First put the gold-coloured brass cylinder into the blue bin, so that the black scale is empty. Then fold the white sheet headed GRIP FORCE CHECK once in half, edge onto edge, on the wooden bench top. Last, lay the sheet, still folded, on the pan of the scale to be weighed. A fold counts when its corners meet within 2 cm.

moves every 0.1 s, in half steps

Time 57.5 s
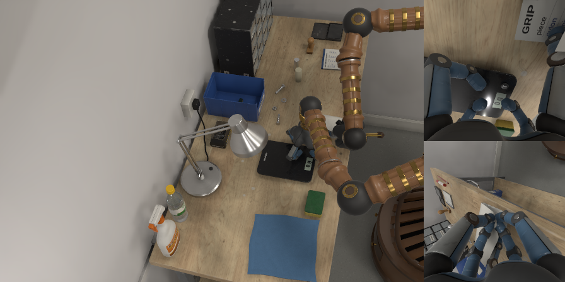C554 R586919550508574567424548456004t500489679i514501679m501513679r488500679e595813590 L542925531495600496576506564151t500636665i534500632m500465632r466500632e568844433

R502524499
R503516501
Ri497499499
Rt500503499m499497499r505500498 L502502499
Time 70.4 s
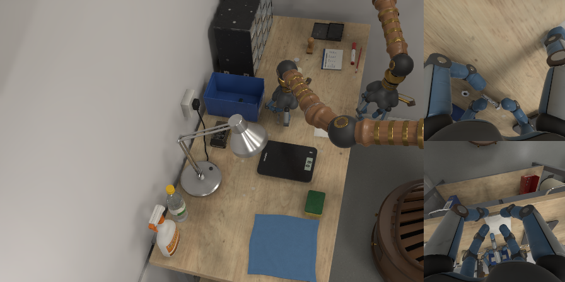C554 R608906557470595494410470469042t500469679i531500679m500531679r469500679e634806657 L530928583502600499598498479150t500635666i534500632m500465632r466500632e569836489

R510520509465504508500
R510522509465502508500
R511524507465504508500 L501502497
R511526507465504508500 L502496499
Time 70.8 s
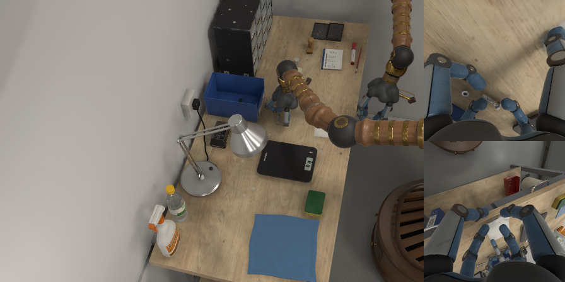C554 R609910558465590473411459480042t500469679i531500679m500531679r469500679e661817672 L530928584502600499598498479150t500635666i534500632m500465632r466500632e568836489

R511526507465504508500 L502486499
R511526509462504507500 L501472497
R511528509463504508500 L503458497
R511528507465502508500 L501450497e492474496
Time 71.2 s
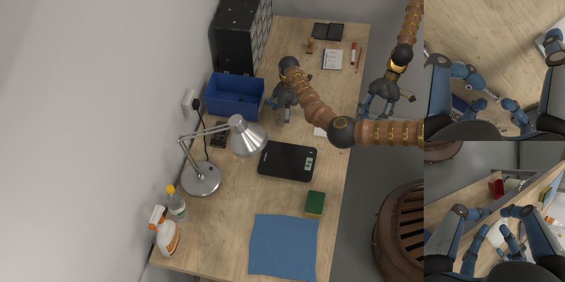C554 R611916559458575449414449497042t500469679i531500679m500531679r469500679e689826679 L531921584500600500598500480147t500632668i534500632m500465632r466500632e567834487

R509526508468502507500 L501452496e492474503
R506516504480502505500 L501470496
hold
hold
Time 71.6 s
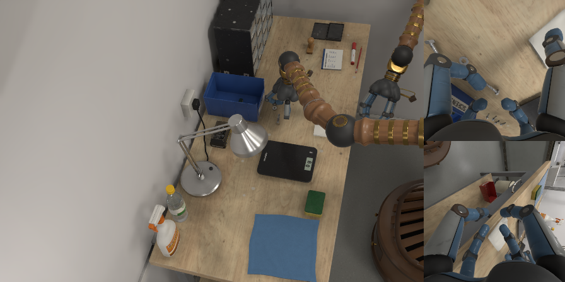C554 R612918560455567440415447504042t500469679i531500679m500531679r469500679e699828679 L530916584500600500598500480147t500632668i534500632m500465632r466500632e566830486

R501498497500500500500 L507506477501488502500
L512512456502474506500
L513520451502472506500
L511526458501476504500
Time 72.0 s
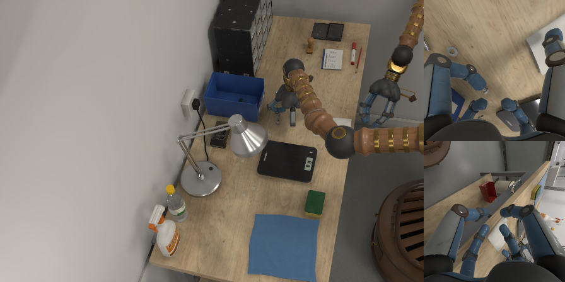C554 R612918560455567440415447504042t500469679i531500679m500531679r469500679e699828679 L532919576496600501600504497147t500632668i534500632m500465632r466500632e564833477

L509532476
L503534490500496500500e504514507
L497528497
L499520496500502500500
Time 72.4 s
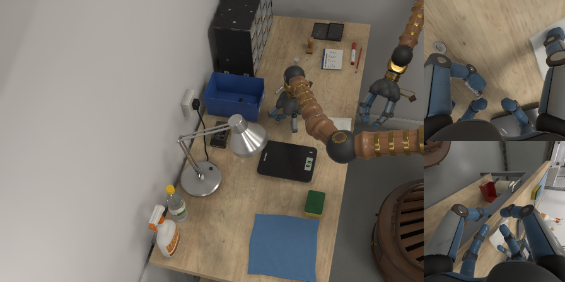C554 R612918560455567440415447504042t500469679i531500679m500531679r469500679e699828679 L532925574496600500600504501149t500634667i534500632m500465632r466500632e565837475

L518514492500508500500
L539512485500516500500
L548508479499520503500
L549506477499522503500e497504473
